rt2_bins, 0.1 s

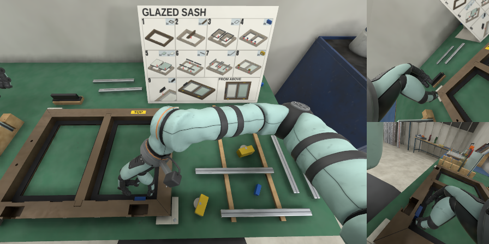R 245 104 36, -45 -2 -90, 3 100 -4, 25, tips 13 13 104, 13 65 105, 6 36 62. L 437 400 199, 0 -1 -100, -100 1 0, 20, tips 13 -23 105, 18 -56 105, 4 -55 106. Base. Camera 183 0 431, 56 -2 -83, -3 -100 1

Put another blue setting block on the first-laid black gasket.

0 128 128 129 128 128 128 176 128 128 128 128 128 128 128 128 128 128 128 128 128 128 128 191 128 128 128 128 128 128 128 128 128 128 128 128
